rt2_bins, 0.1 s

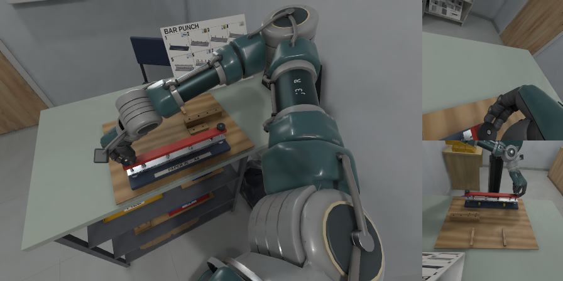R 489 -127 909, -1 0 -100, 94 35 -1, 21, tips 15 29 124, 24 66 125, 6 64 125, -10 42 56, -22 42 51. Base. Camera 105 -62 1348, 43 -48 -76, -75 -67 0

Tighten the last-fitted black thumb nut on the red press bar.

0 128 128 128 129 128 87 239 128 128 128 128 128 128 128 128 128 128 128 128 128 128 128 128 128 128
